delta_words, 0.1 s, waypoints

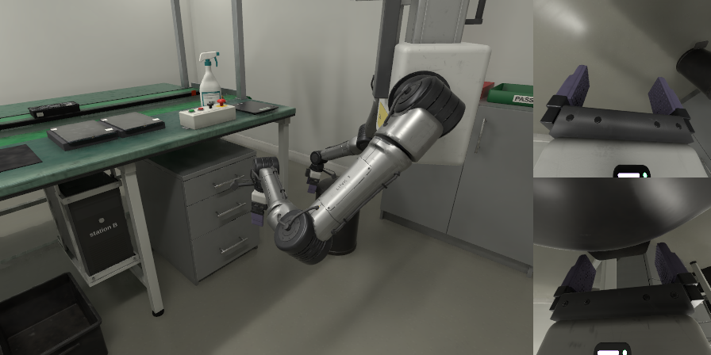R 223 792 1587, -22 98 2, -7 0 -100, 94. L -22 569 951, -6 99 14, 37 -11 92, 94. Base. Camera 1156, -1 42 91, 100 2 0

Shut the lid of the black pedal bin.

R left 1 up 41 away 3 tipaway 0 L right 0 B500501500
